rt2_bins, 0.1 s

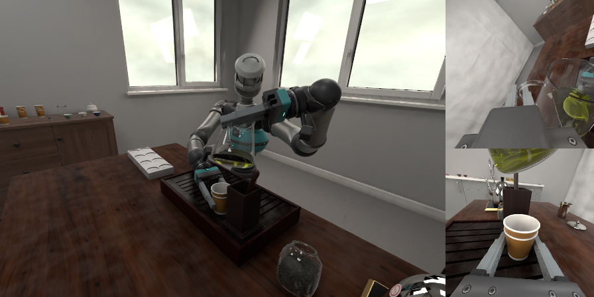R 479 366 87, 23 94 -24, 97 -24 0, 54. L 517 417 337, 79 -55 -27, -57 -51 -64, 10. Camera 819 763 438, -61 -72 -34, -77 64 2

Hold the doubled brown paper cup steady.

0 128 128 128 128 128 128 91 136 122 128 135 117 121 255
